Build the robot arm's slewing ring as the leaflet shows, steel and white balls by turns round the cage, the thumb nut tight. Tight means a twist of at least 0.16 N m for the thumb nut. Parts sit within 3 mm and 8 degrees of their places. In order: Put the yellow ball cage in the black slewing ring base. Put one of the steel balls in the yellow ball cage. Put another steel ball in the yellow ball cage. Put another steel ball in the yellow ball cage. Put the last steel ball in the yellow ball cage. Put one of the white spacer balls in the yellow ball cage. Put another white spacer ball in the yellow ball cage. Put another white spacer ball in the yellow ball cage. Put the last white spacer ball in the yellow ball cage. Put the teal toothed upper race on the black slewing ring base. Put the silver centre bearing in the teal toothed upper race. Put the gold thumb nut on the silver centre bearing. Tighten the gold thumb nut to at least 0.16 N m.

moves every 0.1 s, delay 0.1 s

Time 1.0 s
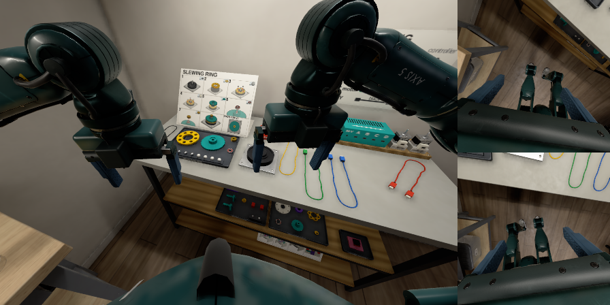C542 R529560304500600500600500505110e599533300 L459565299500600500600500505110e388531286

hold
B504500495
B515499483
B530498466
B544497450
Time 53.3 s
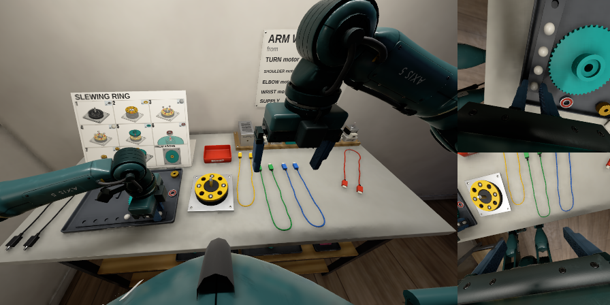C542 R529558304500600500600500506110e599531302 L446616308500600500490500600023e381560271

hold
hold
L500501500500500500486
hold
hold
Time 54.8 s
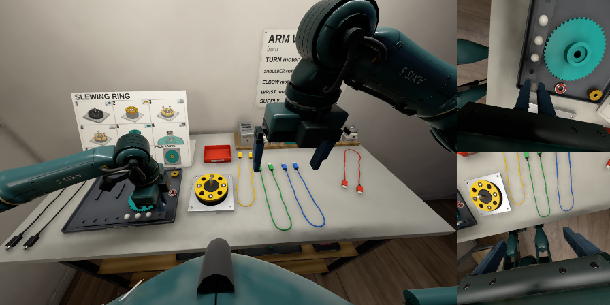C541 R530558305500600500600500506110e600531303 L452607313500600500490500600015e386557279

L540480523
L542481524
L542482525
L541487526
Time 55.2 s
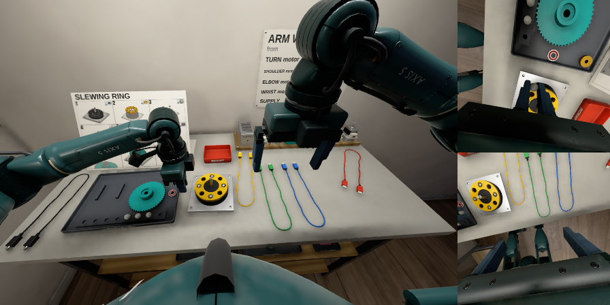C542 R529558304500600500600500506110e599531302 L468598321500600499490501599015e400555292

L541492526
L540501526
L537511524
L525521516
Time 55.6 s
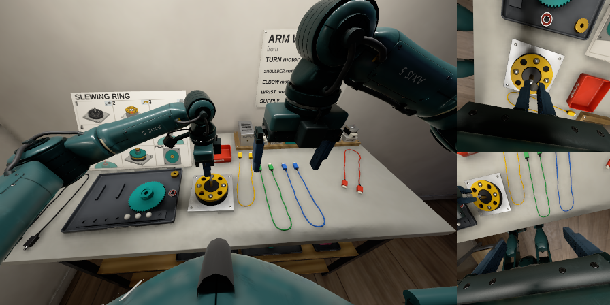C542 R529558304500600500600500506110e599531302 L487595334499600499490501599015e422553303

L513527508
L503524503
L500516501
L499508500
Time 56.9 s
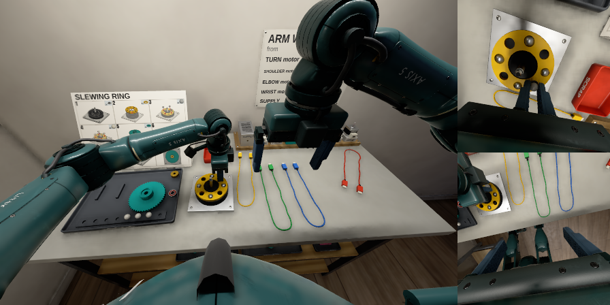C542 R529558304500600500600500506110e599531302 L492608338500600500490500600015e426558303

hold
hold
L500500500500500500515
L500500500500500500507
hold
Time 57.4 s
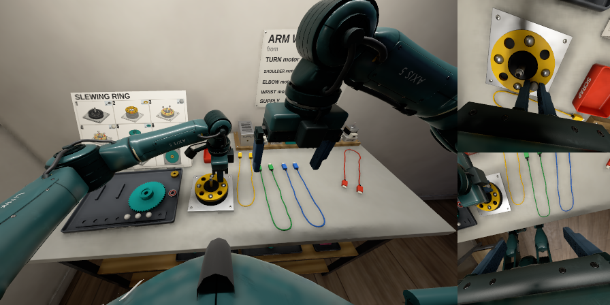C542 R529558304500600500600500506110e599531302 L492609338500600500490500600020e426558303

hold
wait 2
L500499500
L500497500
L500495500
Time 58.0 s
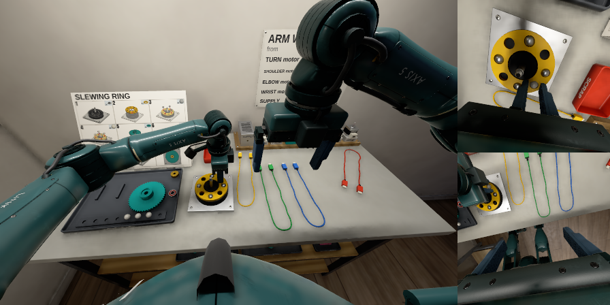C542 R529558304500600500600500506110e599531302 L492609338500600500490500600022e426558303

L500492501
L500489501
L500487500
L499485499
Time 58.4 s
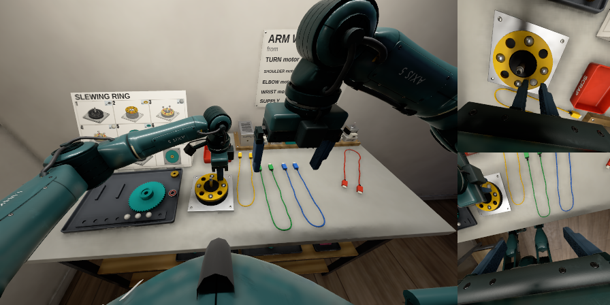C542 R529558304500600500600500506110e599531302 L492605338500600500490500600022e426556304

L498483499500501500500
L493482497500507500500
L488483494500514500500
L482490491500517500500
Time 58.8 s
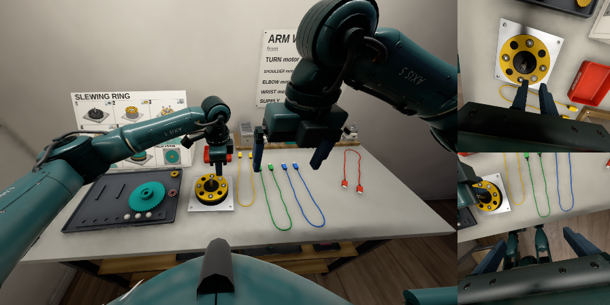C542 R529558304500600500600500506110e599531302 L491598337500600500494500600022e424553304

L480497488500518500500
L478503487500518500500
L478505487500518500500
L478505487499518500500
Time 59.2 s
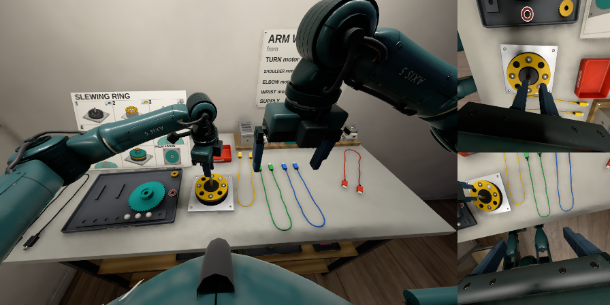C542 R529558304500600500600500506110e599531302 L483596333500600501520499598022e415552301

L479505487499519501500
L478504487500519501500
L478504487500518500500
L478504488499518500500
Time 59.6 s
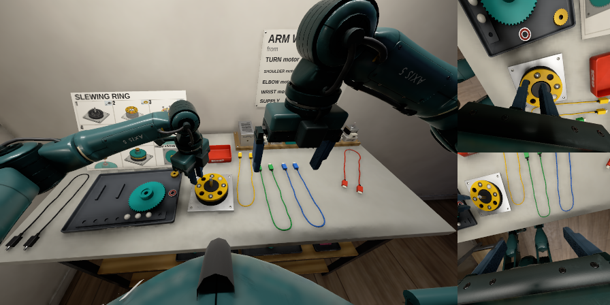C542 R529558304500600500600500506110e599531302 L473598327500600500547500588022e405553296

L479505488499518500500
L478505488500518500500
L478504488500518500500
L478504488500518500500
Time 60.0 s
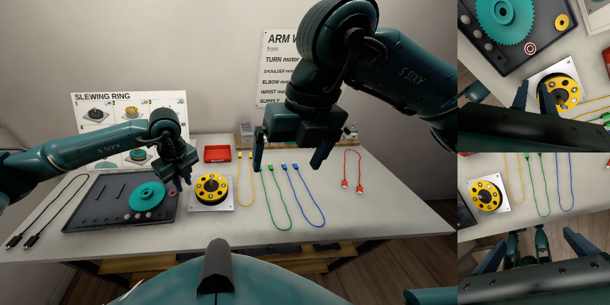C542 R529558304500600500600500506110e599531302 L463600321500600500571500570022e394553288

L478505487500518500500
L479505487500518500500
L479505487499519501500
L478505488499519501500
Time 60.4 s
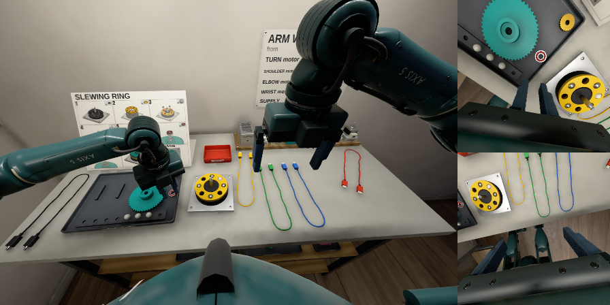C542 R529558304500600500600500506110e599531302 L455602316500600501586499551022e387553282

L477506489500518500500
L478508489500517500500
L480509489500517500500
L483510491500514500500
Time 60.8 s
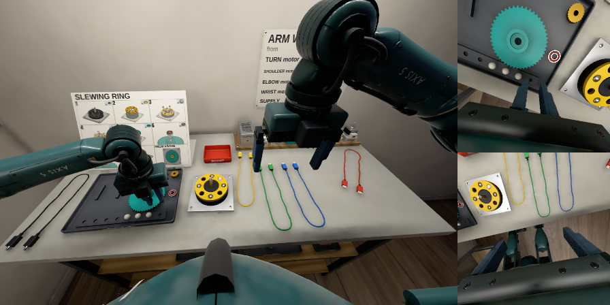C542 R529558304500600500600500506110e599531302 L444605310500600500597500523022e379552271

L486510493500511500500
L490511494
L493511496
L496510498
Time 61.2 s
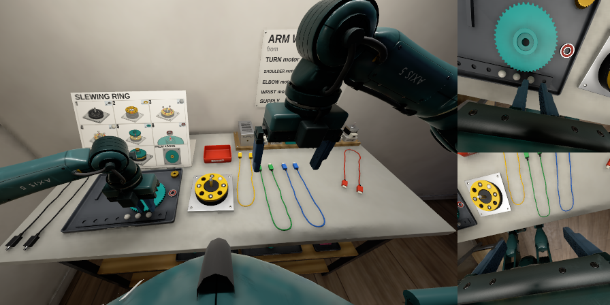C542 R529558304500600500600500506110e599531302 L439609307500600500599500510022e376552267

L498508499
L499506499
L499504500
hold
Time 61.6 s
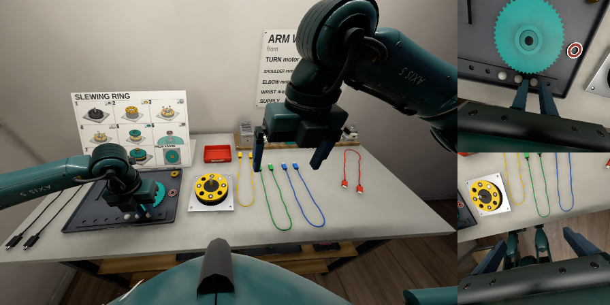C542 R529558304500600500600500506110e599531302 L438612307500600500599500510022e375553265

hold
L500500500500501500500
hold
hold
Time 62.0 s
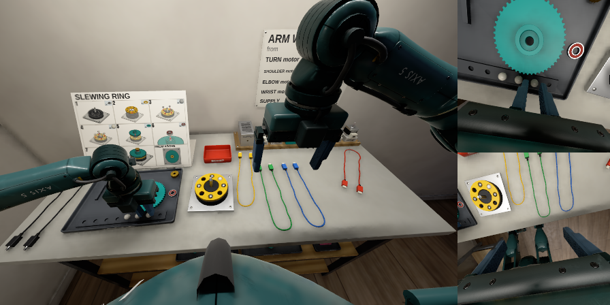C542 R529558304500600500600500506110e599531302 L438613307500600500600500510022e375553265

L501502500
L502504500
L502506500
L501507500
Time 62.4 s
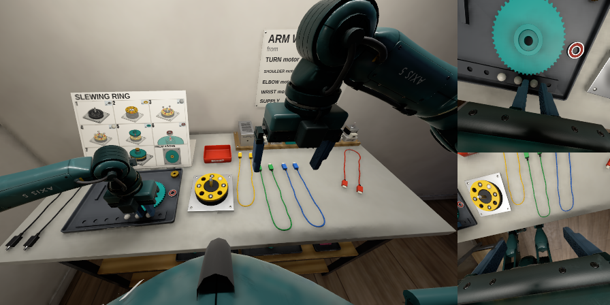C542 R529558304500600500600500506110e599531302 L438614307500600500600500510022e376554265

L500506500
L500505500
hold
hold
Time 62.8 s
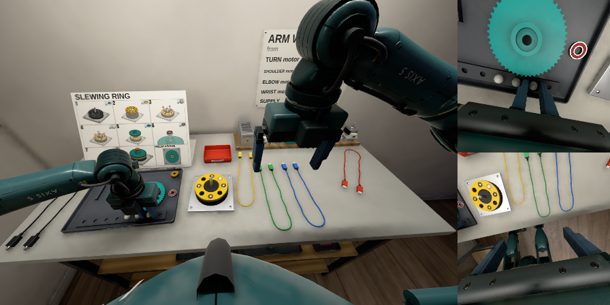C542 R529558304500600500600500506110e599531302 L438616307500600500600500510022e376555266

hold
L500500500500500500487
hold
hold
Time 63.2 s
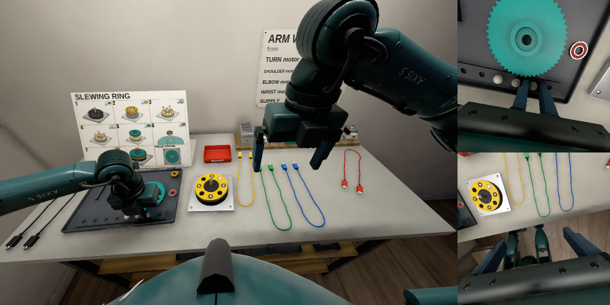C542 R529558304500600500600500506110e599531302 L438617307500600500600500510015e376555266

hold
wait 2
L500494501
L502487502
L511478504
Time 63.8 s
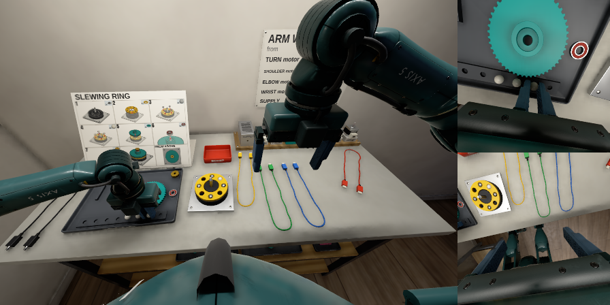C542 R529558304500600500600500506110e599531302 L438616307500600500600500510015e376555266

L523472507
L535472510e522493535
L545476512
L549480512
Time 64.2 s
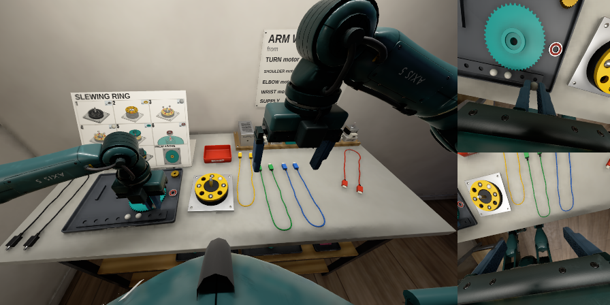C541 R530558305500600500600500506110e600531303 L448605311500600500600500509015e382552276

L550483512
L550486513
L551489514
L552494515
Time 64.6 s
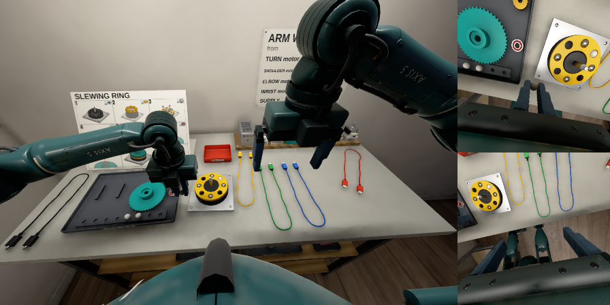C542 R529558304500600500600500506110e598531302 L468597315500600500600500510015e398551292

L551501515
L541513512
L528523509
L514523504
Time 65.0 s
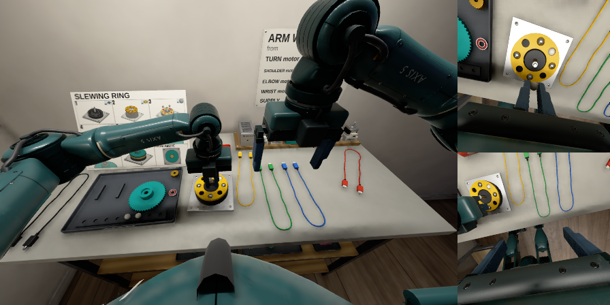C542 R529558304500600500600500506110e598531302 L489598321499600500600501510015e417551302

L505516501
L500509500
hold
hold
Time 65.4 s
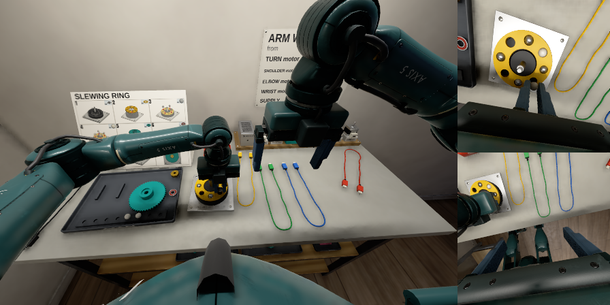C542 R529558304500600500600500506110e598531302 L493605322500600500600500510015e420555302

L500500500
hold
L500503500
L500506500
L500507501
L500506501
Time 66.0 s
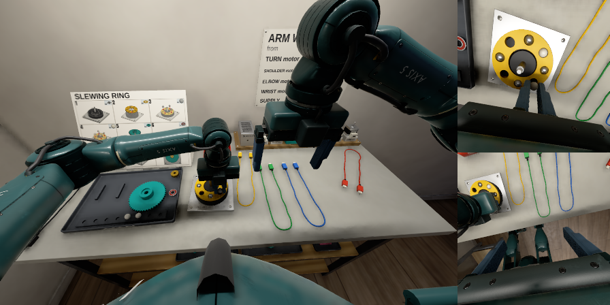C542 R529558304500600500600500506110e598531302 L493606322500600500600500510015e420555302

hold
L500501500
hold
hold
L500500500500500500514
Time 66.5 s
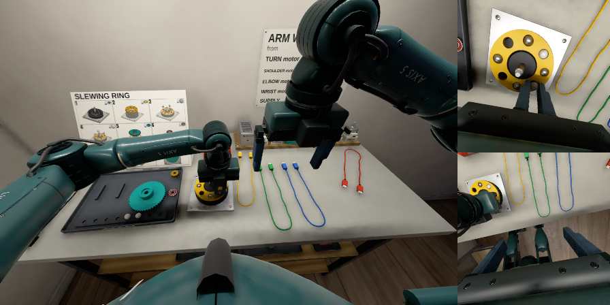C542 R529558304500600500600500506110e598531302 L493608323500600500600500510015e421556302

L500500500500500500507
hold
hold
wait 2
L499496500
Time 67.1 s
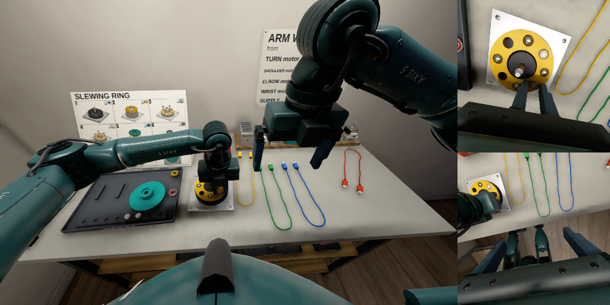C542 R529558304500600500600500506110e598531302 L493608323500600500600500510022e421556302

L498490499
L493481499
L484476498
L470483493
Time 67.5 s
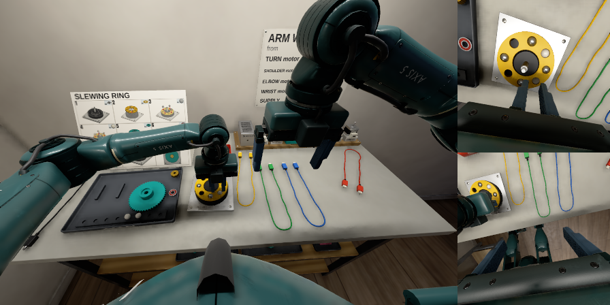C542 R529558304500600500600500506110e598531302 L490602322500600500600500510022e419554302

L457494489
L452502487
L450505486
L450506486
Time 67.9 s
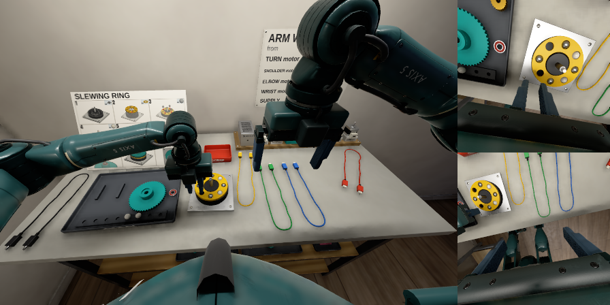C542 R529558304500600500600500506110e599531302 L470600317500600501600500510022e399552293

L449506486
L450506487
L450506487
L451508487
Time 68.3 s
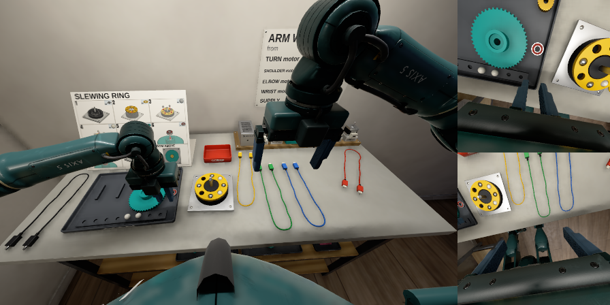C542 R529558304499600500600500506110e599531302 L451602312500600501600500510022e385551280

L453511487
L462516490
L471519492
L483517496
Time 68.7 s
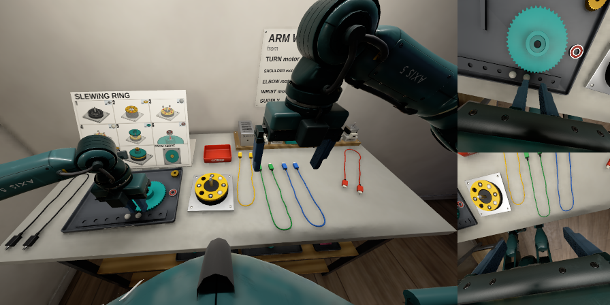C541 R530557305500600500600500506110e600531303 L434608308500600500600500509022e374550264

L493513499
L499508500
hold
hold
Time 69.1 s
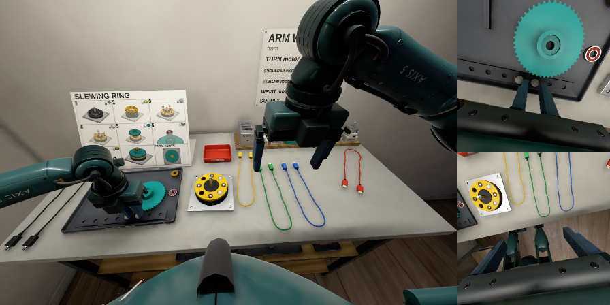C542 R529558304500600500600500506110e598531302 L430613306500600500600500510022e372551258

hold
hold
hold
L500499501
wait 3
L501502500
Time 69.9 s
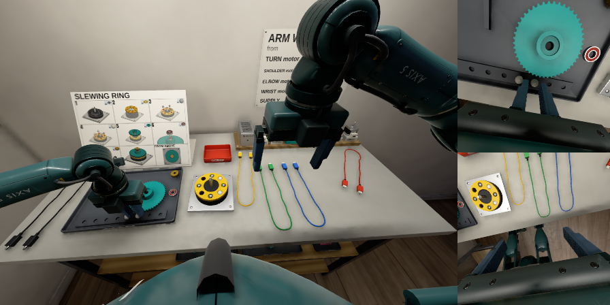C542 R529558304500600500600500506110e598531302 L430612306500600500600500510022e372551259

L501505500
L501507500
L501507501
L500506501
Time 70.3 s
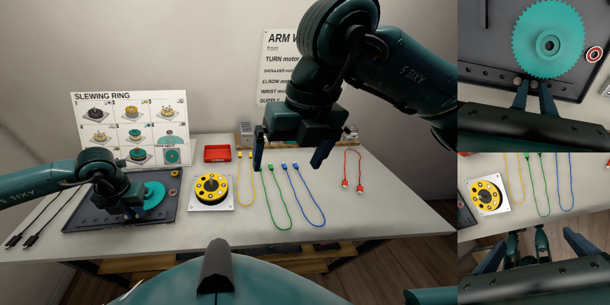C542 R529558304500600500600500506110e598531302 L430615306500600500600500510022e372552259

L500505500
hold
hold
hold
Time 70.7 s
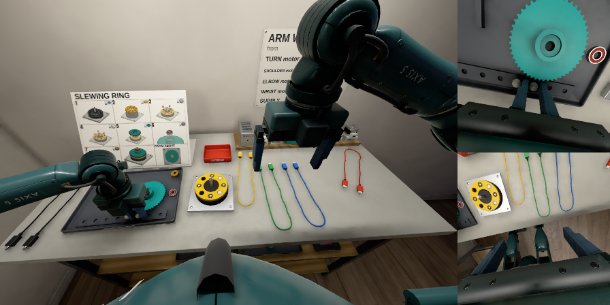C542 R529558304500600500600500506110e598531302 L430616306500600500600500510022e372552259

L500500500500500500487
hold
hold
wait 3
L500495500
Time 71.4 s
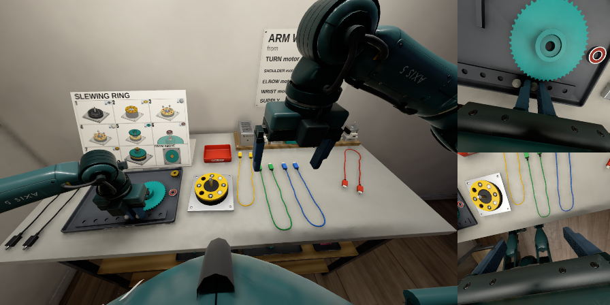C542 R529558304500600500600500506110e598531302 L430616306500600500600500510015e372552259

L502489501
L509480506
L517474512e509494521
L528475518
